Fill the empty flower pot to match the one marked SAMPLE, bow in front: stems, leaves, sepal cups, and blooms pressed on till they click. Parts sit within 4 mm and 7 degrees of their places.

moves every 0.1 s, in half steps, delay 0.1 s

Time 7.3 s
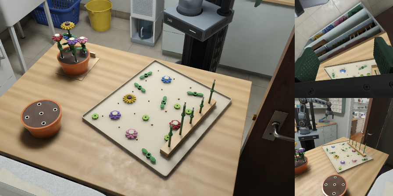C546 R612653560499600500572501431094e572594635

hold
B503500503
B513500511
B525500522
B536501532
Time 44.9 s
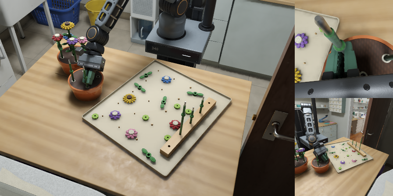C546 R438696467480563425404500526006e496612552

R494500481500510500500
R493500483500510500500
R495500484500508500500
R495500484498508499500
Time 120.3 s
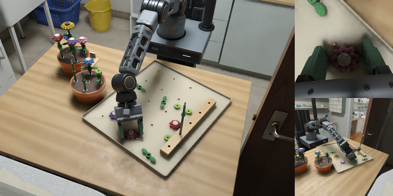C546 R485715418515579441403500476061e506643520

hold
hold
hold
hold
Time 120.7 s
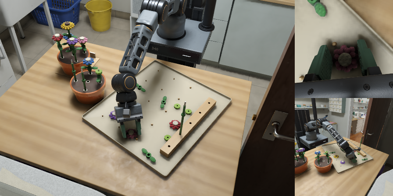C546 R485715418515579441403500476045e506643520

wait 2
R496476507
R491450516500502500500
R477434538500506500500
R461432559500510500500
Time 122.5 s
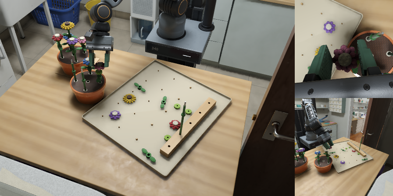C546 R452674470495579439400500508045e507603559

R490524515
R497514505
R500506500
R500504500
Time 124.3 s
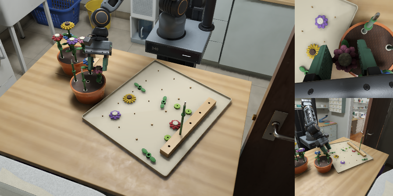C546 R450682472494579439400500510045e505604558

R500526500
R501530498
R499530497
hold
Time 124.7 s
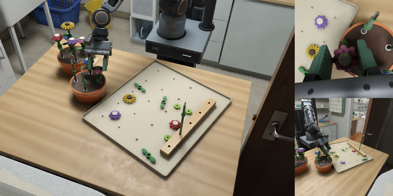C546 R450683472493578438401499510045e504604558

R501518498
R501506498
R501504498
R501504498
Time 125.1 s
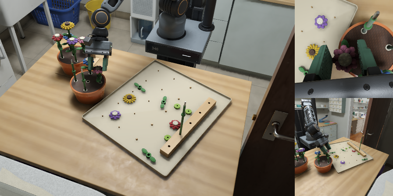C546 R450683472494579439401500510045e505604558

hold
hold
R500502500501500498517
hold
hold
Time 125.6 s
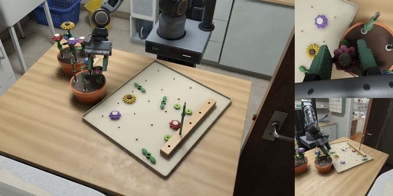C546 R450683472494579439401500510045e505604558

R501500498
hold
R500500500
hold
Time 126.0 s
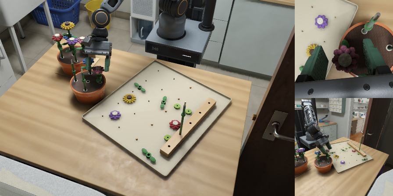C546 R450683472494579439401500510062e504604558

hold
hold
hold
hold
R503476499
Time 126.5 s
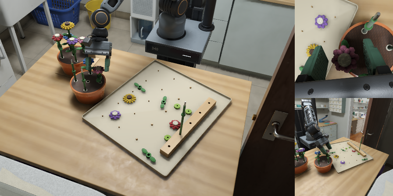C546 R450683472494579439401500510062e504604558

R510452499502496501500
R534452496504484502500
R559468489504472500504
R569488486507466499500
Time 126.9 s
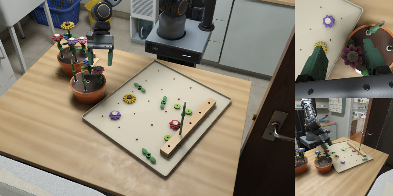C546 R455674471499580440400500502062e507602560

R568502487507466499508
R562512491506466501500
R559516491506464501504
R555520491506466501500
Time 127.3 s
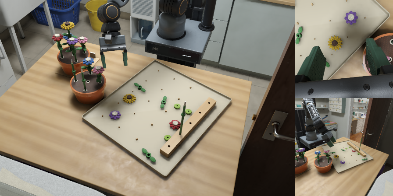C546 R472676469515583447404500473073e511602558

R552522492508466502505
R552524492508466502500
R549524493505466503505
R549526495505464503500
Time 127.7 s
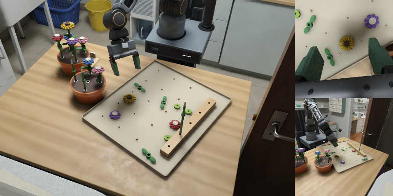C546 R483681467526586457414500449083e511604554

R547528494507466504505
R547528494507466504500
R549530495506466506500
R546530495504466505500
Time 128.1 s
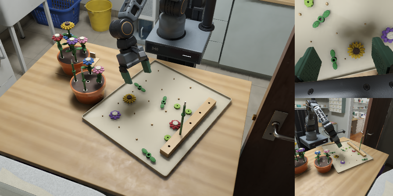C546 R493687465533589469431500428088e513606549

R549530495504466505500
R549530495503466506500
R550532496503466506503
R551536494503466506500
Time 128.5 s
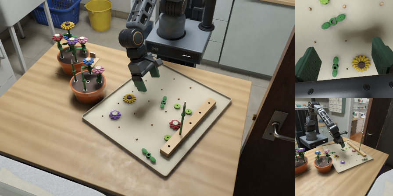C546 R504694464535592481452500412088e515609544

R552540492503466506500
R552542492503468506500
R550544496503472504503
R539540496501482503500
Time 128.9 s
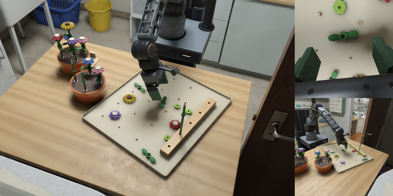C546 R516703463535593492475501403091e518613537

R527534497500492500500
R514522499500496500500
R505512498
R503506499
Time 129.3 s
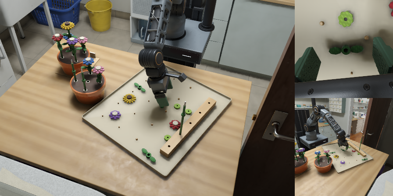C546 R519709462534594493479501402091e520616535

hold
hold
hold
R498510499500506500500
R498520499498510499500
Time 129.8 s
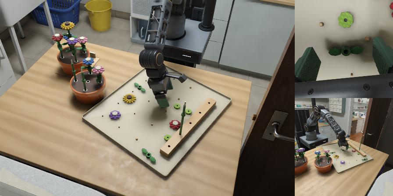C546 R520709462534594493478501402091e520616534

R500526500499510497500
R500526500500506500500
R498522499
R500516500
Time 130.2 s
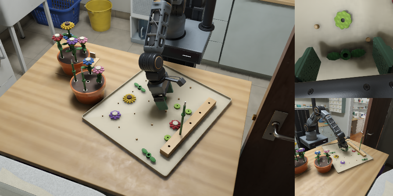C546 R520715462534593491473501404091e519618533

R500508500
hold
hold
R500500500500502500479
hold
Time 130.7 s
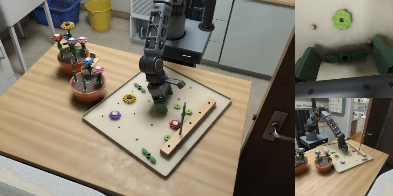C546 R520716462534594491472500404091e519618532

hold
hold
hold
hold
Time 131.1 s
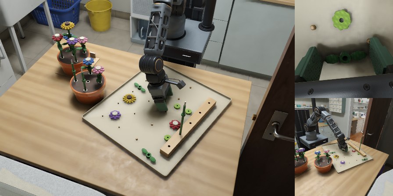C546 R520716462534593490472501404074e519618532

hold
hold
R493476501500502500496
R484452500500506500500
R462438499500516500500
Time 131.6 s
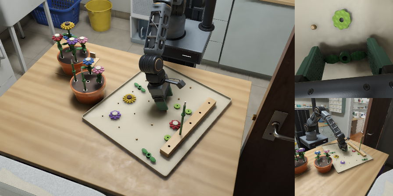C546 R519713462534594490471500404073e519616535

R438438496500528500500
R428442497501534498500
R430450498500536500500
R433456498500536500500
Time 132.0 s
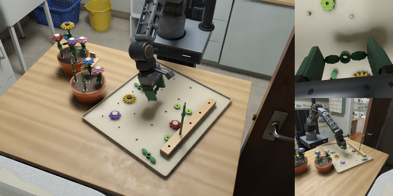C546 R505700462532593483451501413073e515612541

R436458497500534500500
R436458497500534500500
R437460498500536500500
R437462498500536500500
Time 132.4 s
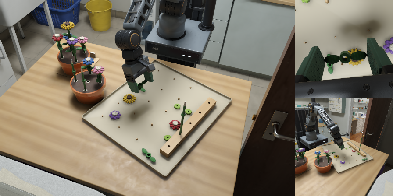C546 R491690461526593475429501429073e511610544

R437462498499536502500
R437460498499536502500
R436460499500534500500
R434460500500534500500
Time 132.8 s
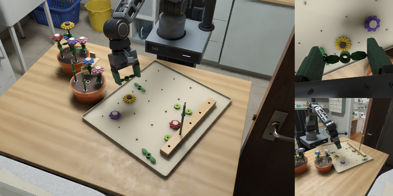C546 R477682461518593469413500451073e508609547

R435460498500534500500
R430458498502536501500
R428458499502536501500
R420458500500536500500
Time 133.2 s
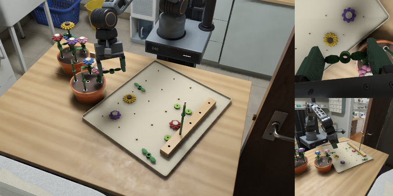C546 R464674461510594466404501473073e505610547

R416460500499534502500
R416472500499530502500
R419488501500526500500
R438508500500518500500
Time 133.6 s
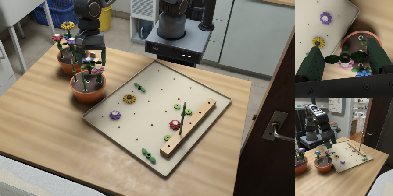C546 R446665461501594465400500499073e498616545

R464522499
R485520499499502502500
R496512500
hold
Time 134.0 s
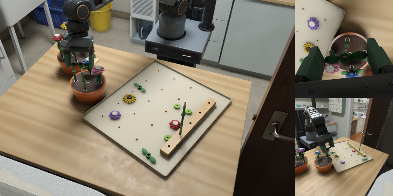C546 R437669461498594465400500507073e493621543

R500502500
R500502500
hold
hold
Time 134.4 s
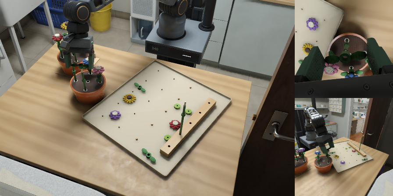C546 R437669461497594465400500507073e493621543

hold
R502506501
R502514501
R500518500
R500520500
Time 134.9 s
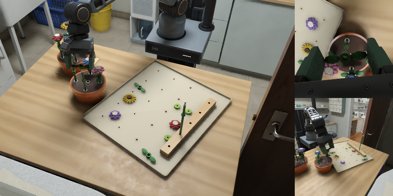C546 R437671461497594465400500507073e493621543

R500520500
R500516500
R500510500
R500504500
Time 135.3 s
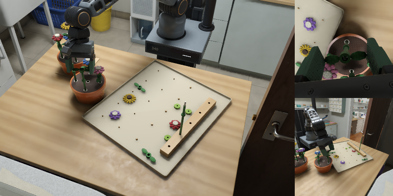C546 R437675461498594465400500507073e493621543

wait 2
R500500500
R500502500
R500506500
R500510500
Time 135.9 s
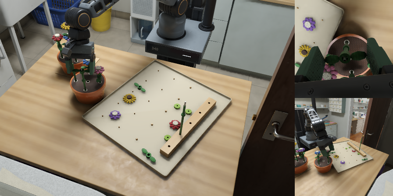C546 R437676461498594465400500507073e493621543

hold
hold
hold
R500514500
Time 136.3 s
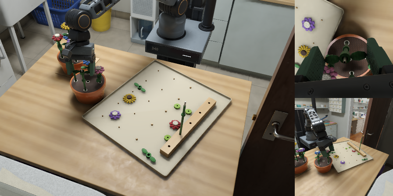C546 R437677461497594465400500507073e493621543

R500530500
R500534500
R500526500
R502520501
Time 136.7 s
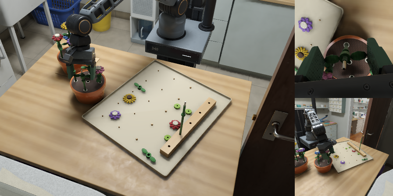C546 R437683461498594465400500507073e493622542

R500514500500500500517
R500508500
hold
hold
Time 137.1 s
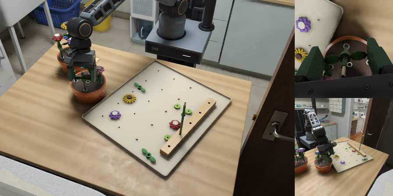C546 R437685461498594465400500507076e493623542

hold
hold
hold
hold
R500476500
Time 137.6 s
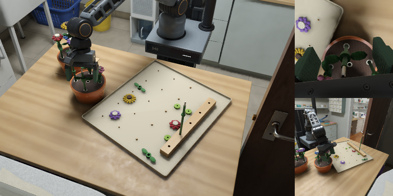C546 R437685461498594465400500507090e493623542

R500452500
R502434501
R510432503
R538440514498490499500
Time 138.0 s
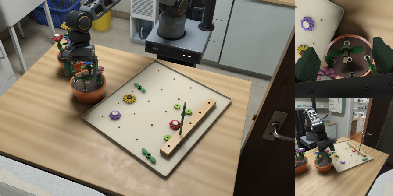C546 R437675461497593465400500507090e494620543

R569452524498480499486
R589472533496474500500
R594490536494470499465
R593512535494468499500
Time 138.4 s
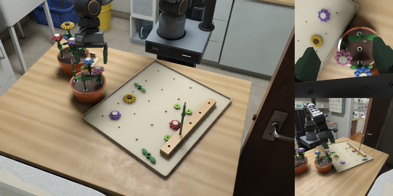C546 R450666466502593463400500494090e502610550

R586532534494468499460
R581550531495466497466
R573560529495466497465
R565570527493466496500
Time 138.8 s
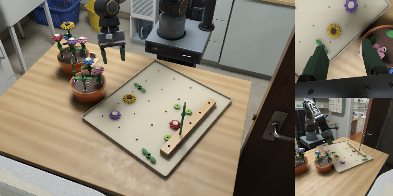C546 R472674474514590460406500467049e512601559

R563578526494466494500
R560580524496468495500
R556582522496472495500
R548576520496476498500
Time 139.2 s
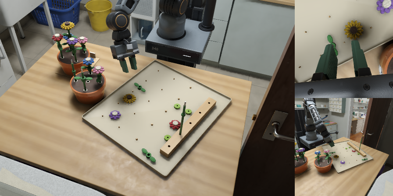C546 R485691479527588461417501445027e512602558

R541570518496480498500
R530556512499488497500
R519542508
R509526505500498500500
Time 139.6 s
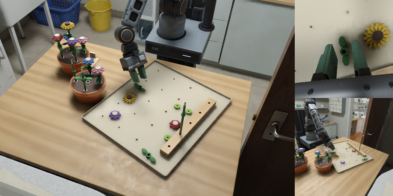C546 R493705482533587463424501435027e510605553

R504514502
hold
R500502500
hold
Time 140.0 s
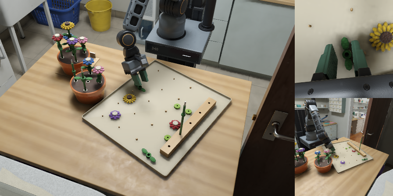C546 R494708482533587463425501434027e510605552

hold
hold
R499518502
R497536501
R497538501
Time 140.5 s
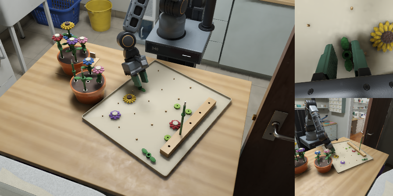C546 R494712483533587463425501434027e509607550

R500526500
R500512500
hold
R500500500
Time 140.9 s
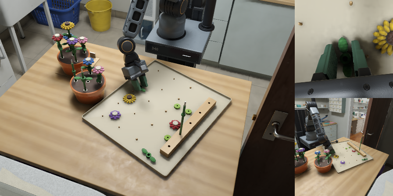C546 R494715482533587463425501434027e507608549

R500500500500498500487
hold
R500500500500500500500
hold
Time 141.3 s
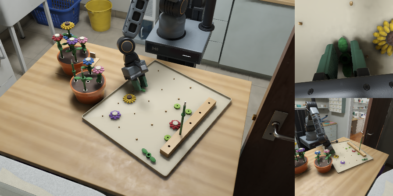C546 R494715482534587463425501434020e507609548

hold
hold
R499500502500500500494
hold
R500500500
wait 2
R496474500500502500500
R488446498500504500500
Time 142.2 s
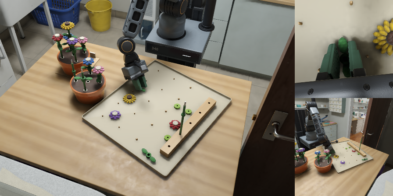C546 R494715483533587463425501434018e508608550

R471424495500512500500
R452412492500520500500
R439408491500526500500
R434412491500528500500
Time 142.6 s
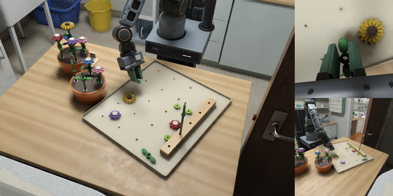C546 R487700482530587460419501441018e510603556

R435414490500528500500
R432414490500530500500
R428418490500532500500
R422424489500532500500
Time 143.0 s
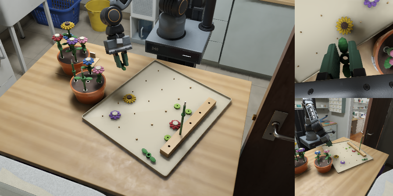C546 R473681480520587455408501460018e511600562

R413434489499532502500
R405446487499532502500
R398464487500530500500
R393482487500530500500
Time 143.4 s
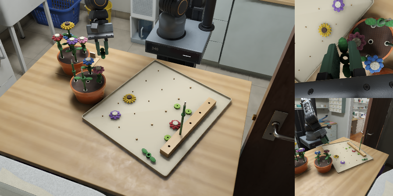C546 R454666478508587451401500484018e507602561

R398498487499526502500
R406508488499520502500
R430516491499514502500
R455522494499508502500
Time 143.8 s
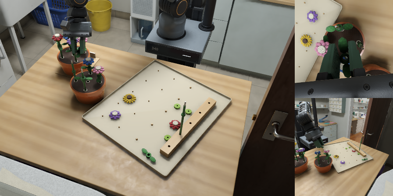C546 R429665475498587451400501504018e493612555

R479518497
R492512498
R498506499500500500500
R500504500
